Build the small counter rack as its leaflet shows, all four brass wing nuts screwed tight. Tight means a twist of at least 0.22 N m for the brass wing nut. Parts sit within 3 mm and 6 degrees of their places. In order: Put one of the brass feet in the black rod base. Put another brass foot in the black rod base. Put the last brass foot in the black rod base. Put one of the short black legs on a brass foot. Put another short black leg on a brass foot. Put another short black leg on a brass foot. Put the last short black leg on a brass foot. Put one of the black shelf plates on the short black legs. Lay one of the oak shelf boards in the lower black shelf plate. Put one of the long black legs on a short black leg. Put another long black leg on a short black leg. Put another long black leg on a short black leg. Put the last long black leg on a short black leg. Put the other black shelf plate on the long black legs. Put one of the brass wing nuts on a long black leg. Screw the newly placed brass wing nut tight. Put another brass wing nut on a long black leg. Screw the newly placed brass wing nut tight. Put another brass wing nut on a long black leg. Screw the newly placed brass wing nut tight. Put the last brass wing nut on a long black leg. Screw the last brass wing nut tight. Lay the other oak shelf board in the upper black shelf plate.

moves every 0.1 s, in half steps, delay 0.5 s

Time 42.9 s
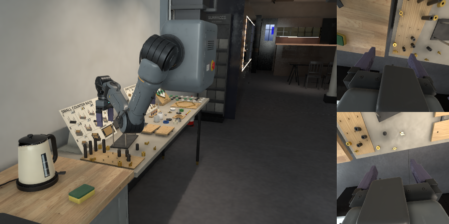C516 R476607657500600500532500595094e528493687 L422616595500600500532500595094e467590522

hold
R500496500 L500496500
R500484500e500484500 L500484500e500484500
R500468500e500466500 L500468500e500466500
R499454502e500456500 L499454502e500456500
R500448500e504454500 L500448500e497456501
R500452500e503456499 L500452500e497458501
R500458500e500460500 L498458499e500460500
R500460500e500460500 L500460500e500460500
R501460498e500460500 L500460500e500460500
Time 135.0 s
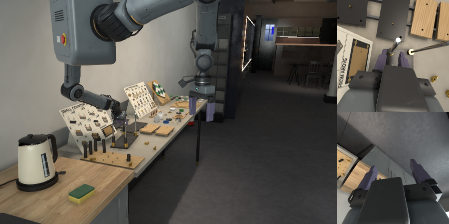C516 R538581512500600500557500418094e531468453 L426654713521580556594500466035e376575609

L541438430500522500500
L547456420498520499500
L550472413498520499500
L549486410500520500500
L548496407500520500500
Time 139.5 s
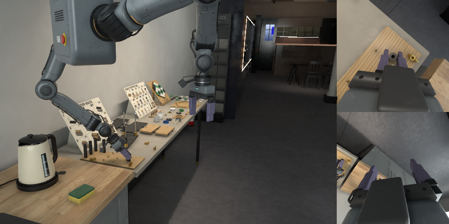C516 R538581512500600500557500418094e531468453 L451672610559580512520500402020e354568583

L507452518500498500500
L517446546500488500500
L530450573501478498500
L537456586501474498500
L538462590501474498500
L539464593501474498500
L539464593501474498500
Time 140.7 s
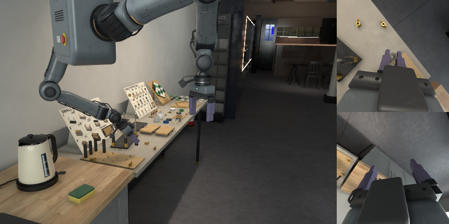C516 R538581512500600500557500418094e531468453 L461655635555579525542500409019e358570584

L487462597500472500500
L475462594500474500500
L463460591503474499500
L458460589503474499500
L459462587501474498500
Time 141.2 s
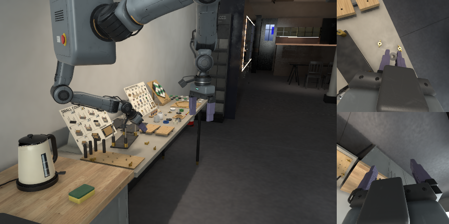C516 R538581512500600500557500418094e531468453 L469645660548578540564499423019e370575590

L459462587501474498500
L457464586501474498500
L457466586501474498500
L460470579502476501500
L470486559502482501500
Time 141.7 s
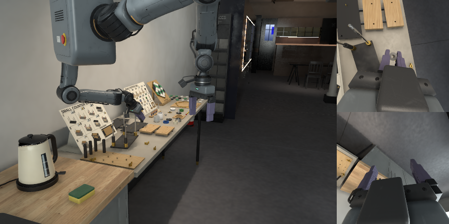C516 R538581512500600500557500418094e531468453 L460633688536577552583499444019e376576598

L482502536500488500500
L490510518
L495508507
hold
L501502498
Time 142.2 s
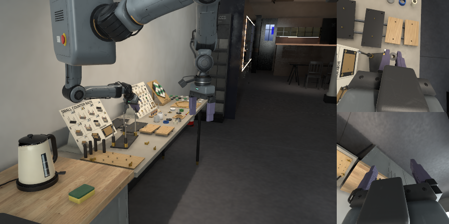C516 R538581512500600500557500418094e531468453 L449625709525576559593498463019e380576605

hold
hold
hold
L500504500
L503506499501500498500
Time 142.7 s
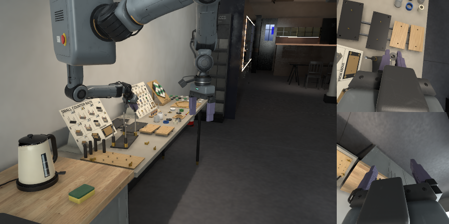C516 R538581512500600500557500418094e531468453 L447626715522576561595498468019e382576608

L503510499
L500512500
L498510499
L498510499
L499516497
L500500500500500500500
